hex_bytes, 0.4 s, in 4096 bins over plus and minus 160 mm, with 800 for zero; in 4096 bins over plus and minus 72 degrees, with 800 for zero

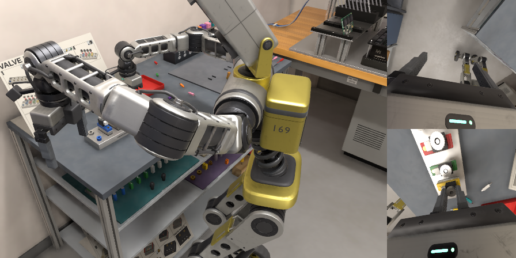R -243 709 1166, 0 100 0, -73 0 68, 21. L -279 488 607, 0 100 0, 30 0 95, 110. Base. Camera 805, 0 59 81, 100 -1 0

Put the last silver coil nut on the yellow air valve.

8097F880E7FE802DA4E17800800800800800800000800800800
